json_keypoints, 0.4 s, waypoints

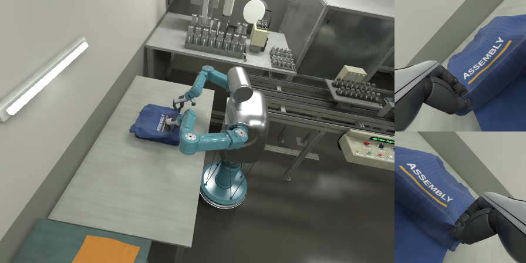R 507 -116 124, 8 0 -100, 99 6 8, 0, tips 18 38 124, 17 53 124, 4 48 126. L 506 100 123, 8 -1 -100, -100 3 -8, 2, tips 15 -34 125, 22 -50 126, 4 -52 126. Base. Camera 308 1096 1219, 1 -69 -73, -98 -15 13
{"right": {"points": [497.5, -116.0, 243.1, 497.4, -116.4, 122.7, 517.2, -115.2, 124.3], "thumb": [17.6, 37.8, 124.2], "index": [17.1, 53.0, 124.5], "middle": [4.4, 47.7, 125.9]}, "left": {"points": [496.5, 100.8, 242.3, 494.7, 100.4, 121.8, 517.0, 99.7, 123.6], "thumb": [15.0, -33.7, 125.0], "index": [22.1, -50.1, 125.6], "middle": [4.4, -52.0, 125.6]}, "base": [0.0, 0.0, 0.000]}

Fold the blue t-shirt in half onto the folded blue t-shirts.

{"right": {"points": [496.6, -116.2, 241.7, 496.0, -116.6, 121.2, 516.4, -115.4, 122.9], "thumb": [18.5, 64.5, 111.9], "index": [19.5, 37.1, 117.4], "middle": [4.6, 37.7, 119.9]}, "left": {"points": [496.7, 100.7, 240.3, 495.9, 100.4, 119.9, 515.8, 99.8, 121.4], "thumb": [19.0, -66.2, 110.9], "index": [19.0, -31.4, 116.6], "middle": [4.9, -42.1, 120.0]}, "base": [0.1, 0.9, 0.000]}
